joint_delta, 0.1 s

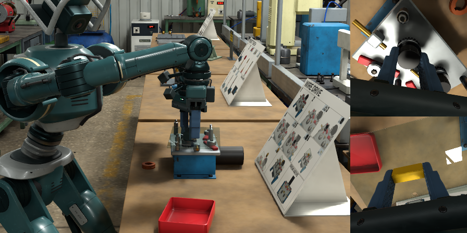R joints 105 29 -90 67 -80 102 -161, 558 -187 180, 0 0 -100, -36 93 0, 43. L joints 102 16 -92 89 -79 92 -48, 454 13 111, 0 1 -100, -86 52 0, 30. Torso joints 330. Base. Camera 1095 -1500 554, -40 89 -23, 91 41 1

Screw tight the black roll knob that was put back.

R500500500499500500499490 L483500520498485513208470 B500500500
